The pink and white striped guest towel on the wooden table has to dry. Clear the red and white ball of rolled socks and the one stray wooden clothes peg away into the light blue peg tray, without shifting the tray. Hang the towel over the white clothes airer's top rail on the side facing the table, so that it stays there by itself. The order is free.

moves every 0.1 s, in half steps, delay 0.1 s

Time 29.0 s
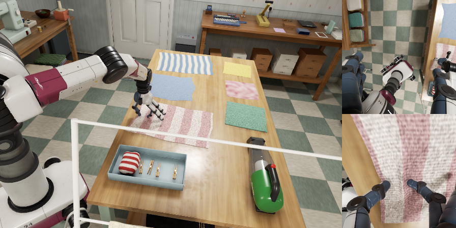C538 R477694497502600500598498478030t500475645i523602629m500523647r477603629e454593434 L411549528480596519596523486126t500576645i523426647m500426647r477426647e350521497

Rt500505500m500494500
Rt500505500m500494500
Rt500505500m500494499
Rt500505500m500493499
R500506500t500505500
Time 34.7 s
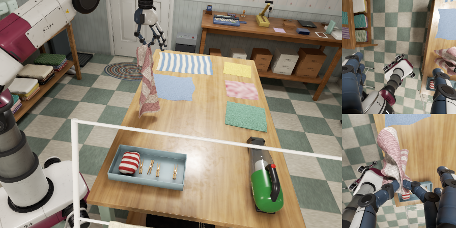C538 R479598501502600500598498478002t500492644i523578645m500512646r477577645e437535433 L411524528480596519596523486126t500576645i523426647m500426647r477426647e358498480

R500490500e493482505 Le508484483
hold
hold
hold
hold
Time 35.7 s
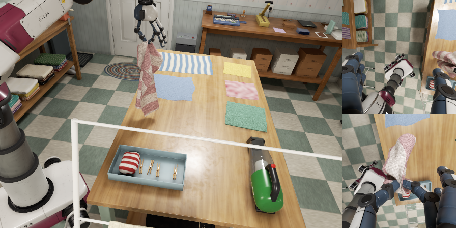C538 R479595501502600500598498478002t500492644i523578645m500512646r477577645e436531434 L411522528480596519596523486126t500576645i523426647m500426647r477426647e360494477

R515480451498516498500
R525470432496522499500
R529466421496526499500
R530462413495530497500
R531460409495532497500
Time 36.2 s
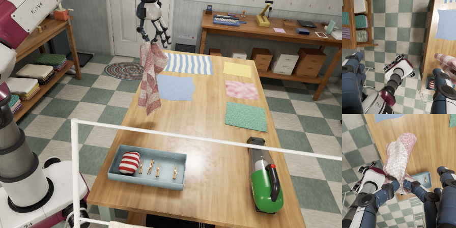C538 R484589488503600497593496464002t500492644i523578645m500512646r477577645e435519426 L411522528480596519596523486126t500576645i523426647m500426647r477426647e360494477

R531460407493532497500
R531460407493530497500
R533460406493530497500
R533462406493532497500
R533462406493532497500
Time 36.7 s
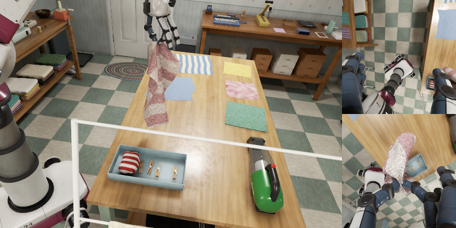C538 R493579462505600492579491439002t500493644i523578645m500512646r477577645e433506413 L411522528480596519596523486126t500576645i523426647m500426647r477426647e360494477

R533460406493532497500e502476455
R533460406493532497500
R531462407493532497500
R531462409493530497500
R531460409495530497500
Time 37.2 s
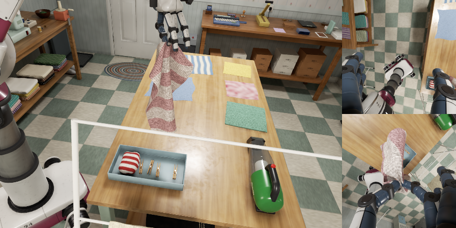C538 R502567434504599486554486417001t500493644i523578645m500512646r477577645e433499399 L411522528480596519596523486126t500576645i523426647m500426647r477426647e360494477

R533460408495532497500
R533462406493532497500
R533462406493532497500
R533462406493532497500t500522487
R533460406493530497500
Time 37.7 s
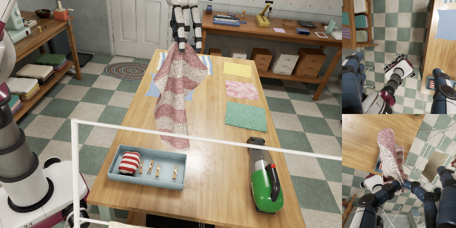C538 R510558411502598481530481406001t500493644i523578645m500512646r477577645e435498393 L411522528480596519596523486126t500576645i523426647m500426647r477426647e360494477

R533462406493530497500e525508466
R531464407493530497500e527512464
R529466405495528497500
R523470404495526497500
R518474398495522497500
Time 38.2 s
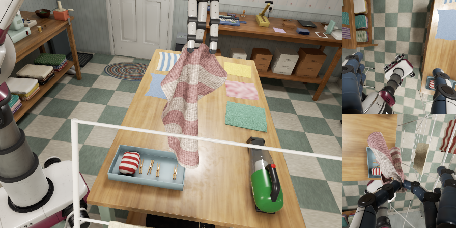C538 R519548385499597477502477403001t500493644i523578645m500512646r477577645e442500383 L411522528480596519596523486126t500576645i523426647m500426647r477426647e360494477

R512478397496516499500
R503484396496512499500
R495490396
R489494395
R487498393498502500500
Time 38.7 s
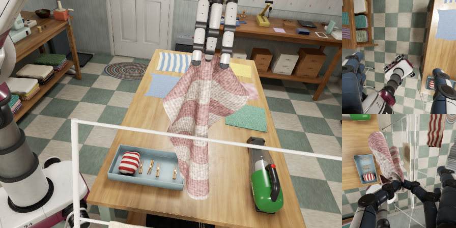C538 R521543357497597475488475404001t500493644i523578645m500512646r477577645e444501371 L411522528480596519596523486126t500576645i523426647m500426647r477426647e360494477

R487504395
R487516397
R487526399
R488538405e489506441
R489554413e491506455
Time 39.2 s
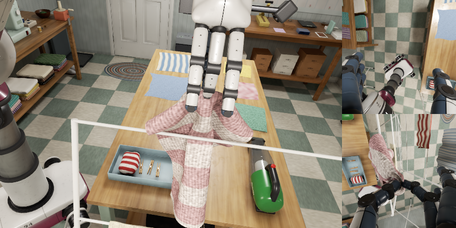C538 R517545329497597475488474404001t500493644i523578645m500511646r477577645e441500356 L411522528480596519596523486126t500576645i523426647m500426647r477426647e360494477

R491570424500500500500e500504484
R493580436e509504507
R493586454e517506520
R495586468e519510520
R498580484
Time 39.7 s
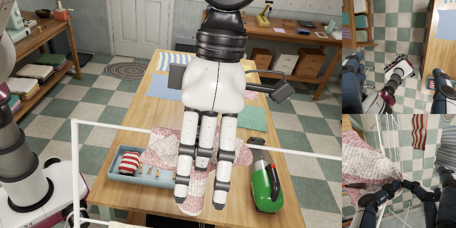C538 R515565310496597475488475404001t500493644i523578645m500511646r477577645e443502352 L411522528480596519596523486126t500576645i523426647m500426647r477426647e360494477

R500574498
R501564508
R502554512
R502544512
R501534508
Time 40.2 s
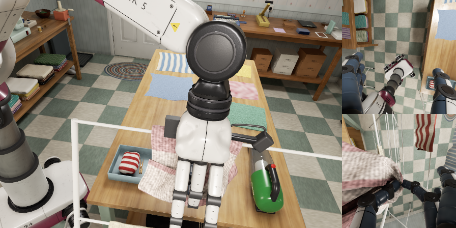C538 R515584309496597475488474404001t500493644i523578645m500511646r477577645e447505354 L411522528480596519596523486126t500576645i523426647m500426647r477426647e360494477

R501518504
hold
R498500502
hold
hold
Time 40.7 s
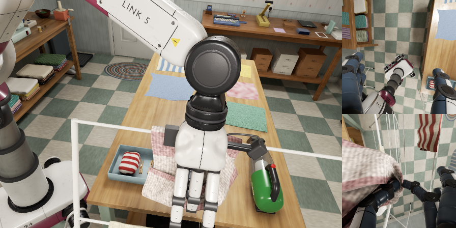C538 R515588310497597475488474404001t500493644i523578645m500511646r477577645e448506355 L411522528480596519596523486126t500576645i523426647m500426647r477426647e360494477

hold
hold
hold
hold
hold
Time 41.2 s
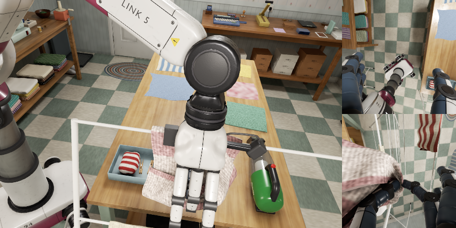C538 R515588310497597475488474404001t500493644i523578645m500511646r477577645e448506355 L411522528480596519596523486126t500576645i523426647m500426647r477426647e360494477

R500504502m500464477
R501506504t500506498i500506497m500479491r500506497
R501508504t500467509i500514492m500521507r500514492
R501508504t500440504i500519489m500557502r500522487
R501508504t500435498i500513491m500564497r500515490
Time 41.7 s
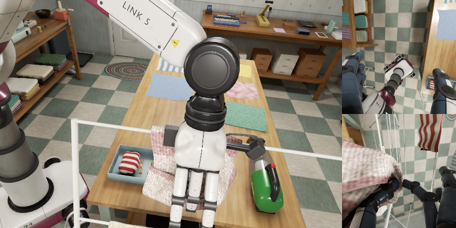C538 R515589311497597475488474404006t500489646i523583643m500513648r477583643e448506355 L411522528480596519596523486126t500576645i523426647m500426647r477426647e360494477

Rt500454494i500512491m500546493r500512491
R499490496i500504496m500519494
R499472490t500490496i500505496m500505498r500507494
R498452484i500504496r500504496
R497434480r500503497
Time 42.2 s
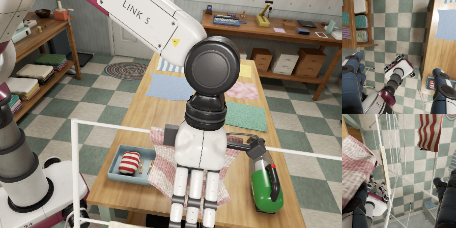C538 R515588311497597475488474404126t500427646i523598634m500574646r477600632e448506355 L411522528480596519596523486126t500576645i523426647m500426647r477426647e360494477

R498414484i500504496
R499400490t500498500i500502498e482488490
R500394502
R502396512
R502402516i500502498
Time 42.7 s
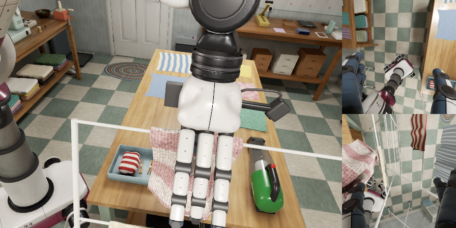C538 R515564308497597475488475404126t500424645i523597634m500574646r477603629e443502353 L411521528480596519596523486126t500576645i523426647m500426647r477426647e360494477

R503414518
R504426516
R504438512i500504497
R501452510
R501464508
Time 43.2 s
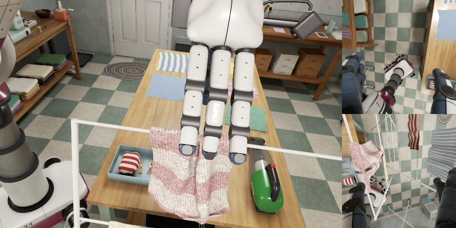C538 R515541312497597475488474404126t500424645i523596635m500574646r477603629e445503354 L411522528480596519596523486126t500576645i523426647m500426647r477426647e360494477

R501478504i500504496
Ri500504496
hold
hold
hold
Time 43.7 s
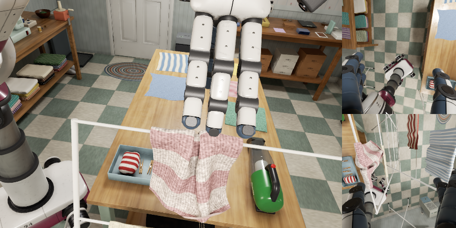C538 R515536313497597475488474404126t500424645i523599633m500574646r477603629e446505354 L411521528480596519596523486126t500576645i523426647m500426647r477426647e360494477

hold
hold
hold
hold
hold
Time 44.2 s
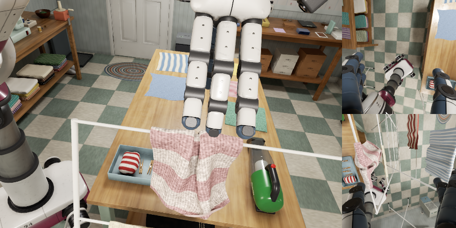C538 R515536313497597475488474404126t500424645i523599633m500574646r477603629e446505354 L411522528480596519596523486126t500576645i523426647m500426647r477426647e360494477

hold
hold
hold
hold
hold
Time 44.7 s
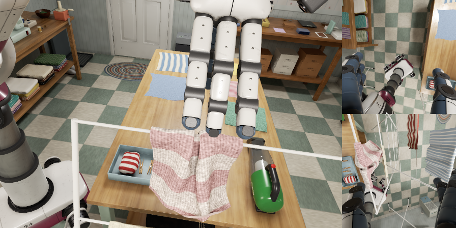C538 R515536313497597475488474404126t500424645i523599633m500574646r477603629e446505354 L411522528480596519596523486126t500576645i523426647m500426647r477426647e360494477

hold
hold
hold
hold
hold
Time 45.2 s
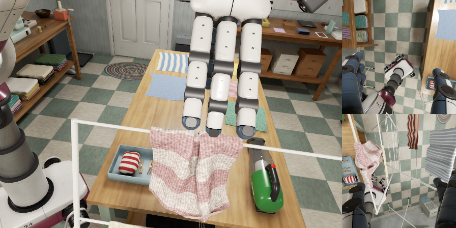C538 R515536313497597475488474404126t500424645i523599633m500574646r477603629e446505354 L411522528480596519596523486126t500576645i523426647m500426647r477426647e360494477

hold
hold
hold
hold
hold
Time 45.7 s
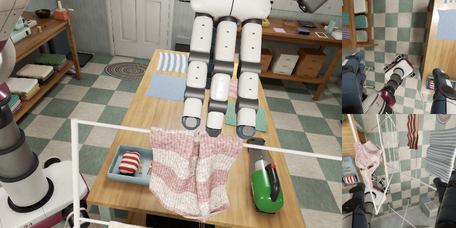C538 R515536313497597475488474404126t500424645i523599633m500574646r477603629e446505354 L411522528480596519596523486126t500576645i523426647m500426647r477426647e360494477

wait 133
Ri500504496
done
